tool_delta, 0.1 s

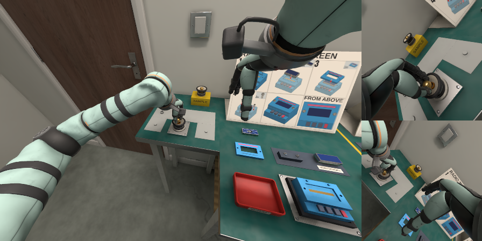R 121 149 223, 0 100 0, 10 0 99, 81, tips 13 -10 103, 18 89 104, 3 89 105. L -23 327 374, 0 100 1, -38 1 -92, 13, tips 12 -25 105, 21 -50 107, 6 -51 106. Camera 390, -2 67 74, 100 3 0

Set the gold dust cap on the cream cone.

R500500500 L500500500499500501487t501494499i499505499m500501500
